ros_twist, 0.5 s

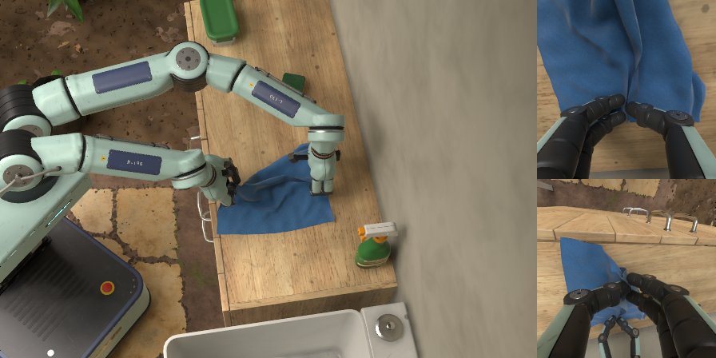R 476 460 899, 7 42 -91, -72 65 25, 0, tips 0 -6 173, 15 9 176, -15 8 176. L 639 628 840, 1 -1 -100, -68 73 -1, 0, tips 0 10 173, 15 -11 175, -15 -12 175. Camera 1002 -119 2509, -25 36 -90, 81 59 1

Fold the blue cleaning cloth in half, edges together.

right_twist: {linear: {x: 0.000, y: 0.000, z: 0.000}, angular: {x: 0.00, y: 0.00, z: 0.00}}
right_gripper: {position: 0.000}
right_thumb: {thumb_x: 0.000, thumb_y: 0.000, thumb_z: 0.000}
right_index: {index_x: 0.000, index_y: 0.000, index_z: 0.000}
right_middle: {middle_x: 0.000, middle_y: 0.000, middle_z: 0.000}
left_twist: {linear: {x: 0.001, y: -0.002, z: 0.001}, angular: {x: -0.01, y: -0.02, z: 0.00}}
left_gripper: {position: 0.011}
left_thumb: {thumb_x: 0.000, thumb_y: 0.010, thumb_z: 0.005}
left_index: {index_x: 0.000, index_y: -0.007, index_z: 0.000}
left_middle: {middle_x: 0.000, middle_y: -0.006, middle_z: 0.001}
